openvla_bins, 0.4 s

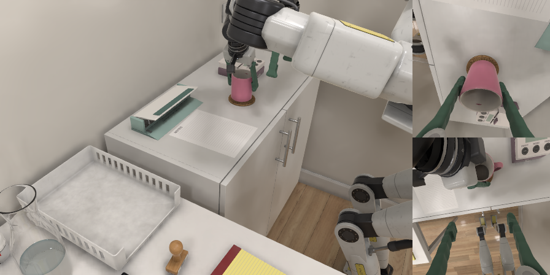R 238 -232 1125, 0 80 60, 52 -51 68, 124. L 133 -198 1272, 17 58 80, -87 -30 40, 78. Camera 1469, 0 -80 -60

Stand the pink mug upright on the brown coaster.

128 128 128 128 128 128 255 128 130 129 128 128 128 128
